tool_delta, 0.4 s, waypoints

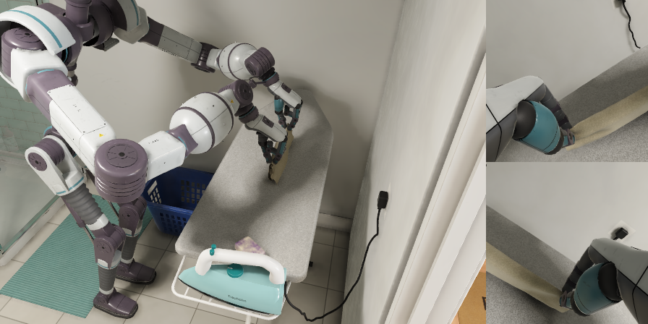R 102 785 1101, 0 100 0, 96 0 -27, 0, tips 22 53 153, 24 73 155, 9 56 79. L 171 788 1323, 0 100 0, -96 0 28, 0, tips 22 -53 153, 24 -73 155, 9 -56 79. Camera 1755, 1 59 81, 100 -1 0

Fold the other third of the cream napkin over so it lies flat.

R500516493500500500500t501514495i503485495m500499501 L500484492500500500500t501486495i502515495m500500500
